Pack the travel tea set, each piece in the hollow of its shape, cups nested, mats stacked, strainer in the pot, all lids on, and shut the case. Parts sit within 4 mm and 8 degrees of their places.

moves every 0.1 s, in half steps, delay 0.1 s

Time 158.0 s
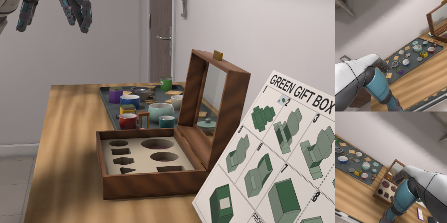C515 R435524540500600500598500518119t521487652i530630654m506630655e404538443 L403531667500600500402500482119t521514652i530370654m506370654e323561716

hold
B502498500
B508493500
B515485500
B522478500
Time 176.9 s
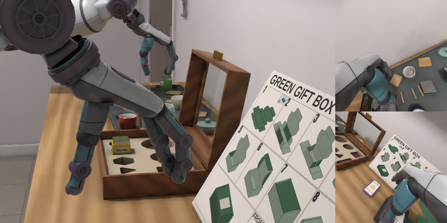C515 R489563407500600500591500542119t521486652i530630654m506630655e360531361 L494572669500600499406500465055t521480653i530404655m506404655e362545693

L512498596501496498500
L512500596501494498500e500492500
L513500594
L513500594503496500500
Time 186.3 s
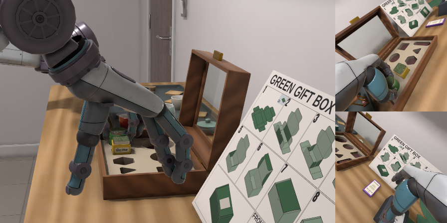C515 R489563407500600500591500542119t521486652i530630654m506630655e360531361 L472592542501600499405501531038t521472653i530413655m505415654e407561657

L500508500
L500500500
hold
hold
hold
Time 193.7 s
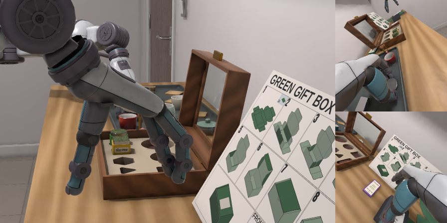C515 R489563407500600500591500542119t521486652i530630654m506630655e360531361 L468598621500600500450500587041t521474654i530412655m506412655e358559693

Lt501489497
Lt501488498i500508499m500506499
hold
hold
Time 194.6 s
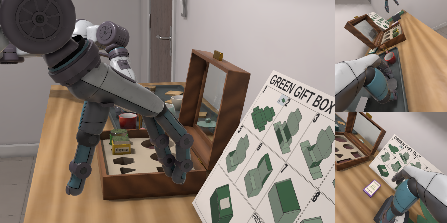C515 R489563407500600500590500543119t521486652i530630654m506630655e361531361 L468596621500600500450500587039t521473653i530413655m505413655e358558693

R500500506500494500500 L501422498
R501500508500492500500 L501424490500498500500
R499500510500492500500 L501438477500494500500e518476497
R501500508500492500500 L503458460500486500500
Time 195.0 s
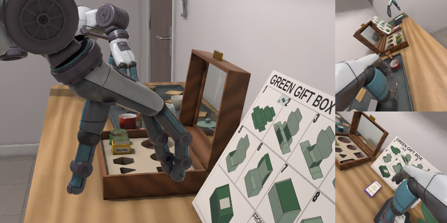C515 R489563409500600500588500547119t521486652i530630654m506630655e362531361 L468581620500600500450500586039t521473653i530413655m505413655e360554693

R501500508500492500500 L505474443500476500500
R501500508500492500500 L504488432500472500500
R499502510500492500500 L505496425500470500500
R501502508500492500500 L504500423500470500500
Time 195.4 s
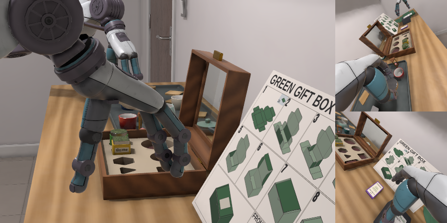C515 R489563411500600500585500553119t521486652i530630654m506630655e363532362 L469575609500600500437500577039t521473653i530413655m505413655e365552691

R501500508502492501500 L504500423498470499500e536494484
R501500508502492501500 L505500422498472499500
R501500508500492500500 L503500420498472499500
R501500508500492500500 L505500422501470498500
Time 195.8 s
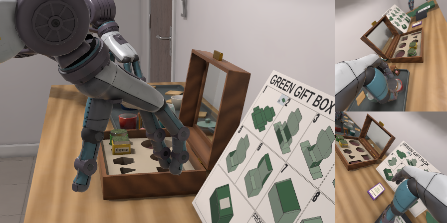C515 R489563413500600500582500558119t521486652i530630654m506630655e365533362 L469575592499600500421500561039t521473653i530413655m505413655e373551687

R501500508500492500500 L504500423501470498500
R501500508500492500500 L505500422500472500500t500488498m501504499
R501500508500492500500 L505500422500472500500e564496455
R501500508500492500500 L505500422501470498500
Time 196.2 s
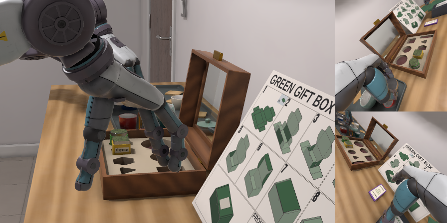C515 R489563415500600500578500563119t521486652i530630654m506630655e366534363 L470575575499600500409499542039t521473653i530413655m505413655e386552679

R500500506500494500500 L503500420501470498500
R499500504500496500500 L503502420500472500500
R500500503500496500500 L505500422500472500500e569494430
R500500503 L505502422501470498500
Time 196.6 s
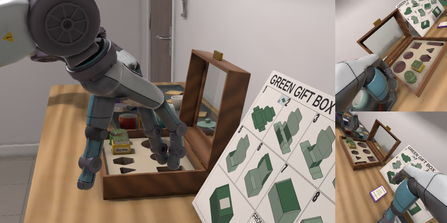C515 R489563416500600500575500566119t521486652i530630654m506630655e368534363 L471575558499600500402500521039t521473653i530413655m506413655e401552666

L504504426501472498500
L502520446500482500500
L502534470500490500500
L502538491e505514491
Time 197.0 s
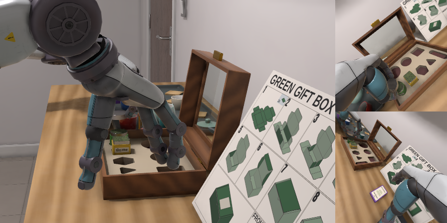C515 R489564416500600500574500567119t521486652i530630654m506630655e368534363 L472577543500600500400500502039t521473653i530413655m506413655e413552651

L501532498
L500518500
hold
hold
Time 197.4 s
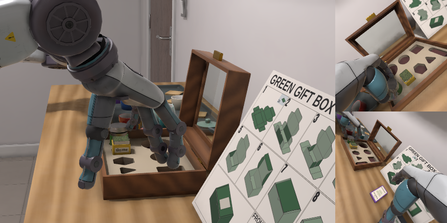C515 R489563417500600500574500567119t521486652i530630654m506630655e368535363 L472583542500600500400500500039t521473653i530413655m506413655e414555650

hold
hold
L500502503
L502504501498500499500
L502502501
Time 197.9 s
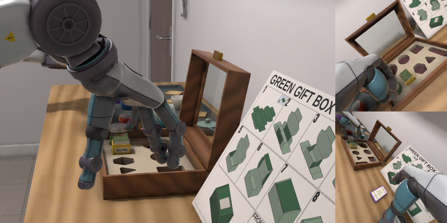C515 R489563416500600500574500567119t521486652i530630654m506630655e368535363 L472584542500600500400500500039t521473653i530413655m506413655e414555650

hold
L500504500
L500508500
L500508500
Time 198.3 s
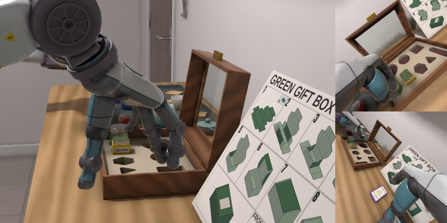C515 R489563416500600500574500567119t521486652i530630654m506630655e368535363 L472584542500600499400500500039t521473653i530413655m506413655e413556651

L500508500
L498512499
L498512499
L500510500
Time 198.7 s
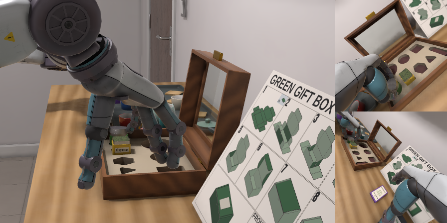C515 R489563416500600500574500567119t521486652i530630654m506630655e368535363 L472586542500600499400500500039t521473653i530413655m506413655e413556651

L500510500
hold
L500500500
hold
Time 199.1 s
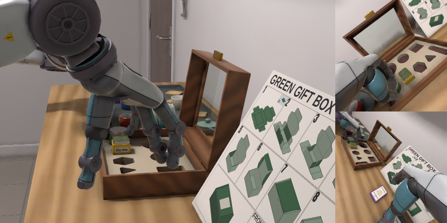C515 R489563416500600500574500567119t521486652i530630654m506630655e368535363 L472587542501600499400501500039t521473653i530413655m506413655e413557651

hold
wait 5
L500504500
hold
L502506501
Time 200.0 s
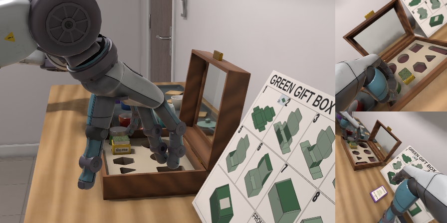C515 R489563416500600500574500567119t521486652i530630654m506630655e368535363 L472586542501600499400501500039t521473653i530413655m506413655e413557651

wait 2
L501508498
hold
L502508501
L502510501
hold
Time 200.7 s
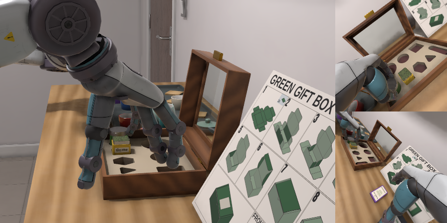C515 R489563416500600500574500567119t521486652i530630654m506630655e368535363 L472587542501600499400501500039t521473653i530414655m506413655e413557651

L502510501
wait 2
Lt502484497i499509498m500505499
Lt503474494i499516496m500508498
Lt504468491i499520494m500510497
Lm501511497
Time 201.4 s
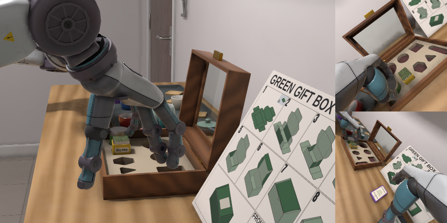C515 R489563416500600500574500567119t521486652i530630654m506630655e368535363 L472587542501600499400501500038t521472653i530414655m506413655e413558651

Lt504467491i500521494m501512497
L502510501
hold
L500512500
hold
L500514500
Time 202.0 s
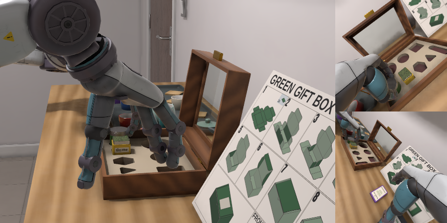C515 R489563416500600500574500567119t521486652i530630654m506630655e368535363 L472587542501600499400501500037t521472653i531414654m506414655e413558651

hold
L500514500
hold
L500516500
hold
L500516500
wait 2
L500506500t503473492i498517495m501509497
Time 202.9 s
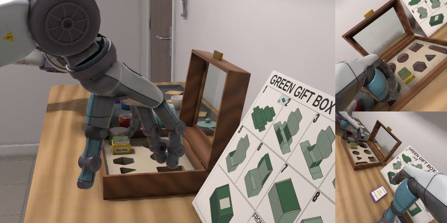C515 R489563416500600500574500567119t521486652i530630654m506630655e368535363 L472588542501600499400501500037t521472653i531415654m506414655e412558651

L500500500t502481496i498512497m500507498
L500498500t500494499i500504499m500502499
Lt499500500i501500500m501500500
L500500500t500501500i501500500m500499500
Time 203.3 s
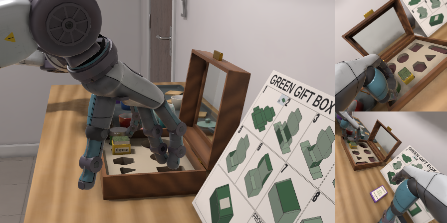C515 R489564416500600500574500567119t521486652i530630654m506630655e368535363 L472587542500600499400500500039t521472653i530414654m505414655e413558651

Li500499500
Lm500499500
Lt500502500i500497500m500497500
Lt500505500i500493500m500493500
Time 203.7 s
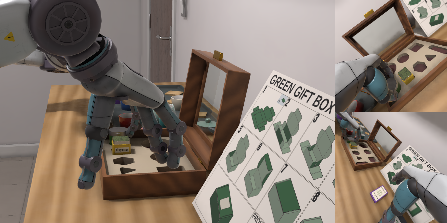C515 R489563416500600500574500567119t521486652i530630654m506630655e368535363 L472587542500600499400500500042t521474653i531412655m505412655e413558651

Lt500505500i499494500
Lt500502500i499497500m500497500
Li499500500
hold
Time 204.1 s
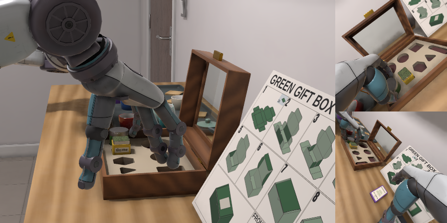C515 R489563416500600500574500567119t521486652i530630654m506630655e368535363 L472587542500600499400500500052t521478653i530406655m505406655e413558651

Lt500499500
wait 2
L500478500
L500456503
L502440513e505462504
L504438525
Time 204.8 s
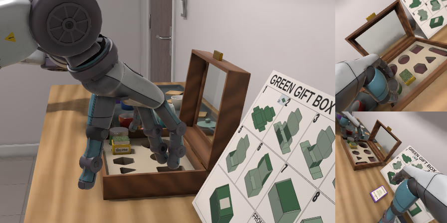C515 R489563416500600500574500567119t521486652i530630654m506630655e368535363 L472583542500600499400500500051t521478653i530407655m505406655e413556651

L513456552
L519484578
L522500594500498500500e450496560
L522502596
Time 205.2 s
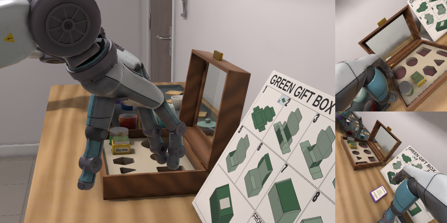C515 R489563416500600500574500567119t521486652i530630654m506630655e368535363 L475574552500600499400500500051t521478653i530407655m505406655e409551657

L523502595
L523502595
L522504596e444496549
L522504596502498501500
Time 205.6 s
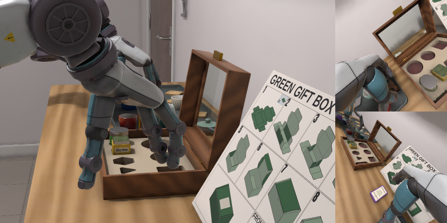C515 R489563416500600500574500567119t521486652i530630654m506630655e368535363 L480574573500600499400500499051t521478653i530407655m505406655e397551670

L523502598
L523504595
L523502595e453494536
L523502595
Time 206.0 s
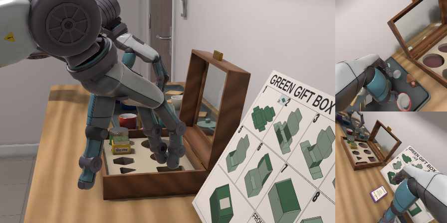C515 R489563416500600500574500567119t521486652i530630654m506630655e368534363 L485575594500600500400500499051t521478653i530407655m505406655e386551679

L523500595
L524502593
L523504595e463494521
L522506594
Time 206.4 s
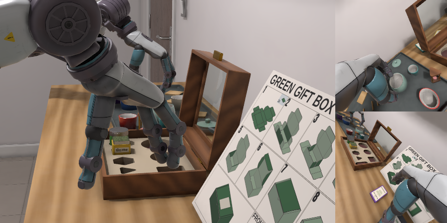C515 R489563416500600500574500567119t521486652i530630654m506630655e368535363 L490575615500600500400500499051t521478653i530407655m505406655e378550685

L521510588501498498500
L518524577
L512542556
L508560534e479516508
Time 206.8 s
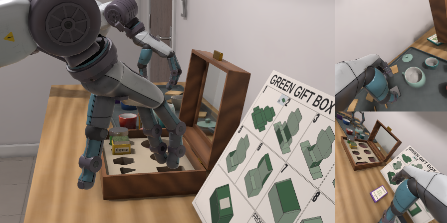C515 R489563416500600500574500567119t521486652i530630654m506630655e368534363 L495578634500600500400500498051t521478653i530407655m505406655e371550688

L504572514
L500570503
L498558499
L500540500
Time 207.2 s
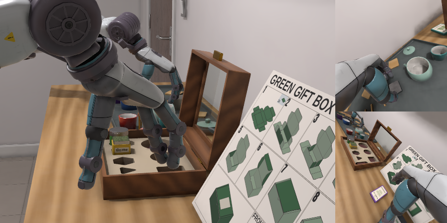C515 R489563416500600500574500567119t521486652i530630654m506630655e368535363 L496592638500600500400500498051t521478653i530407655m505406655e368555689

L500520500
hold
hold
hold
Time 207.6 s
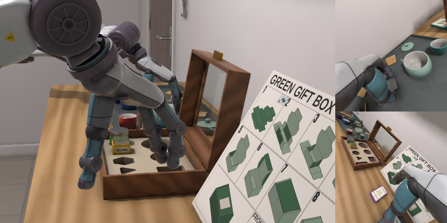C515 R489563416500600500574500567119t521486652i530630654m506630655e368534363 L496598638500600500400500498051t521478653i530407655m505406655e368557689

hold
Lt500496500i500504500m500504500
Lt500495500i500505500m500506500
L500502500t500495500i500505500m500506500
Lt500495500i500505500m500506500
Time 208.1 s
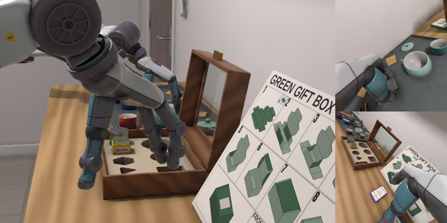C515 R489563416500600500574500567119t521486652i530630654m506630655e368534363 L496598638500600500400500498043t521474653i530411655m505410655e368557689

Lt500499500i500505500m500506500
Lt500497499i500501499m500501499
Lt501492498i500503499m500501498
Lt501487497i500505498m501502498
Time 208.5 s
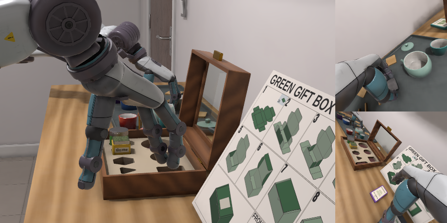C515 R489563416500600500574500567119t521486652i530630654m506630655e368534363 L496598638500600500400500498040t521474653i530413654m505413655e368557689

Li499507499m501504499
hold
Lm500505499
hold
